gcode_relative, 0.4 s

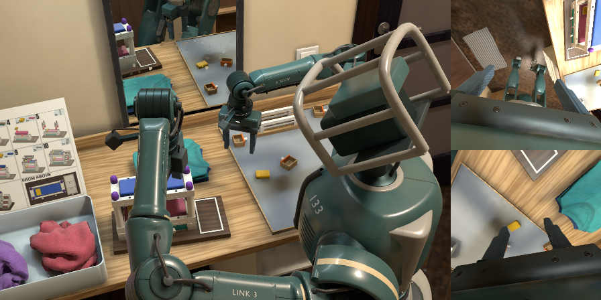R 388 -383 167, 1 0 -100, 100 -1 1, 64. L 406 95 435, 0 0 -100, 0 -100 0, 110. Base. Camera 72 797 1205, 22 -72 -65, -96 -28 -1

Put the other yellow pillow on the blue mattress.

T1 G91 G1 X-43.3 Y-45.9 Z-50.4 A-0.1 B0.3 C13.4 S64.0
